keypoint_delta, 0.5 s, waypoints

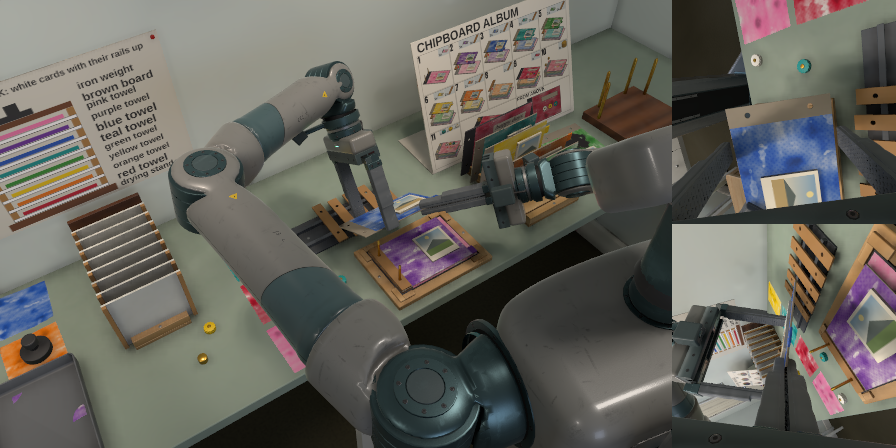R 113 824 800, -94 34 9, 26 85 -46, 1. L 14 845 801, 27 85 -45, -42 53 74, 128. Camera 966, -5 73 68, 100 7 0

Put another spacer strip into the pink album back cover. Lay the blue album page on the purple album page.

R500500500502504498500496502 L500501500507491488494508512
